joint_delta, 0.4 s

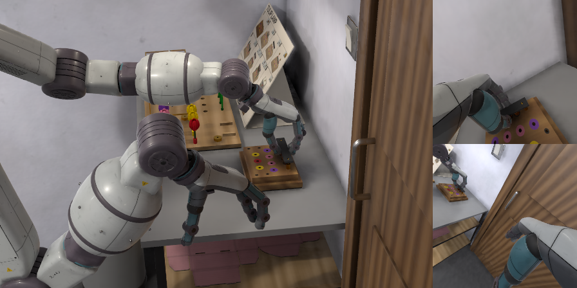R joints 20 0 31 137 15 -112 -22, 469 -377 257, 0 0 -100, 100 0 0, 119, tips 21 -13 152, 30 130 154, 6 130 155. L joints 57 21 -49 66 34 -51 19, 882 105 77, 7 -3 -100, -96 26 -7, 19, tips 21 -40 153, 34 -78 155, 9 -80 154. Torso joints 554. Base. Camera 8 -1395 1068, 36 80 -49, 90 -42 -3

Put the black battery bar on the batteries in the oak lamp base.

L497497499492498508498485t502486496i499508498m500506498 B500500500
